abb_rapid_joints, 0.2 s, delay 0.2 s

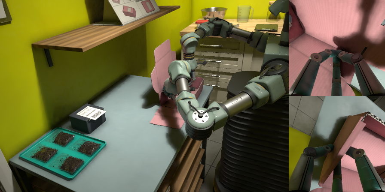R joints 105 12 -98 95 -107 100 141, 465 8 837, 0 0 -100, 2 100 0, 3, tips 0 -15 146, 6 4 144, -4 4 145. L joints 68 56 -54 121 -126 91 165, 503 190 846, 39 -44 -81, -53 61 -58, 0, tips 0 5 147, 6 -4 146, -5 -4 147. Torso joints 182. Base. Camera 87 1147 1413, 45 -75 -48, -88 -47 -8
T_ROB_R: MoveAbsJ [105.2,11.9,-98.4,95.3,-106.6,100.4,141.4], vmax, fine, tool0;
T_ROB_R: g_MoveTo 2.9;
T_ROB_R: Set_thumb [0.0,-15.2,145.7];
T_ROB_R: Set_index [6.3,3.9,144.2];
T_ROB_R: Set_middle [-3.8,4.4,145.3];
T_ROB_L: MoveAbsJ [68.1,55.7,-53.9,120.9,-126.4,91.0,164.6], vmax, fine, tool0;
T_ROB_L: g_MoveTo 0.0;
T_ROB_L: Set_thumb [0.0,4.6,146.6];
T_ROB_L: Set_index [5.8,-4.0,145.8];
T_ROB_L: Set_middle [-4.9,-4.2,147.0];
Set_torso [181.6];
Set_base [0.0,0.0,0.0];

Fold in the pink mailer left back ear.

T_ROB_R: MoveAbsJ [104.8,11.9,-98.6,95.3,-106.8,100.1,141.5], vmax, fine, tool0;
T_ROB_R: g_MoveTo 13.3;
T_ROB_R: Set_thumb [0.0,4.4,134.6];
T_ROB_R: Set_index [-15.2,-8.8,127.5];
T_ROB_R: Set_middle [17.8,-10.4,126.2];
T_ROB_L: MoveAbsJ [65.7,58.5,-51.7,118.0,-116.6,86.9,150.7], vmax, fine, tool0;
T_ROB_L: g_MoveTo 26.2;
T_ROB_L: Set_thumb [0.0,-17.2,132.2];
T_ROB_L: Set_index [-18.8,10.4,125.8];
T_ROB_L: Set_middle [21.6,12.7,124.5];
Set_base [0.2,0.0,0.0];
